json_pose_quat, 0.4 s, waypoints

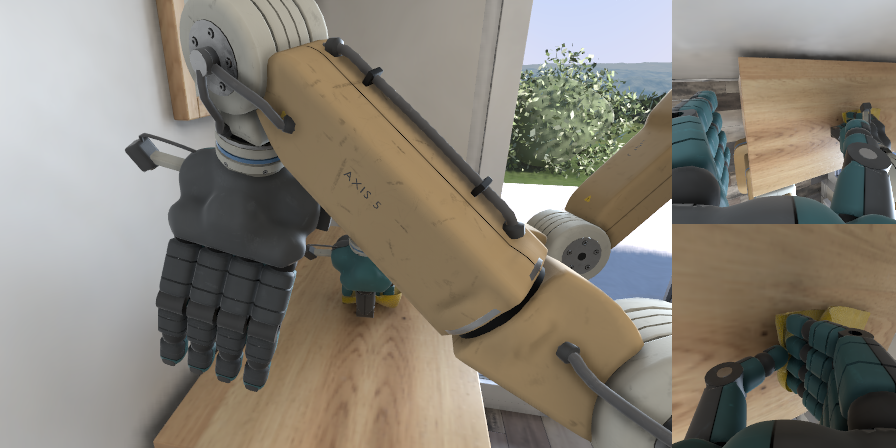R 585 -213 987, 4 -48 -88, 6 -87 48, 0, tips 0 -8 176, 43 13 183, 14 13 183, -14 13 183, -43 13 183. L 680 113 1194, 25 -35 -90, -3 -94 35, 156, tips 0 97 180, 43 -93 183, 14 -93 183, -14 -93 183, -43 -93 183. Camera 506 472 1423, 19 -91 -38, -98 -20 0
{"right": {"position": [0.585, -0.213, 0.987], "rotation": [0.250, 0.968, 0.036, 0.009], "gripper": 0.000, "thumb": [0.000, -0.008, 0.176], "index": [0.043, 0.013, 0.183], "middle": [0.014, 0.013, 0.183], "ring": [-0.014, 0.013, 0.183], "little": [-0.043, 0.013, 0.183]}, "left": {"position": [0.680, 0.113, 1.194], "rotation": [0.178, 0.976, 0.005, 0.125], "gripper": 0.156, "thumb": [0.000, 0.097, 0.180], "index": [0.043, -0.093, 0.183], "middle": [0.014, -0.093, 0.183], "ring": [-0.014, -0.093, 0.183], "little": [-0.043, -0.093, 0.183]}}

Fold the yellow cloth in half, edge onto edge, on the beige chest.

{"right": {"position": [0.584, -0.208, 0.994], "rotation": [0.231, 0.972, 0.031, 0.025], "gripper": 0.023, "thumb": [0.000, -0.029, 0.181], "index": [0.043, 0.023, 0.184], "middle": [0.014, 0.024, 0.184], "ring": [-0.014, 0.024, 0.184], "little": [-0.043, 0.023, 0.184]}, "left": {"position": [0.681, 0.112, 1.194], "rotation": [0.175, 0.977, 0.006, 0.121]}}
